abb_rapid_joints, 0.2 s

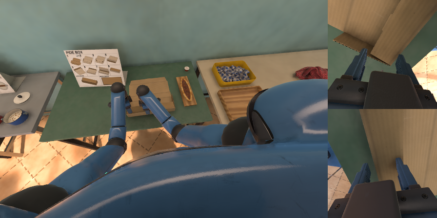R joints -24 19 90 0 -107 -57, 507 -24 66, 2 0 -100, 99 -15 2, 57. L joints -13 23 87 -1 -110 -67, 551 110 83, -1 2 -100, -98 -17 1, 64. Torso joints 692. Base. Camera 91 -20 799, 45 -15 -88, -31 -95 0
T_ROB_R: MoveAbsJ [-24.1,18.7,89.6,-0.1,-107.4,-57.1], vmax, fine, tool0;
T_ROB_R: g_MoveTo 57.0;
T_ROB_L: MoveAbsJ [-13.1,22.7,86.7,-0.9,-110.1,-67.1], vmax, fine, tool0;
T_ROB_L: g_MoveTo 64.1;
Set_torso [692.0];
Set_base [0.0,0.0,0.0];

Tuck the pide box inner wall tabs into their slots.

T_ROB_R: MoveAbsJ [-24.1,18.7,89.1,0.0,-107.3,-57.1], vmax, fine, tool0;
T_ROB_R: g_MoveTo 57.2;
T_ROB_L: MoveAbsJ [-14.0,21.3,88.4,-0.8,-110.4,-73.5], vmax, fine, tool0;
T_ROB_L: g_MoveTo 61.6;
Set_base [-0.1,0.1,0.0];
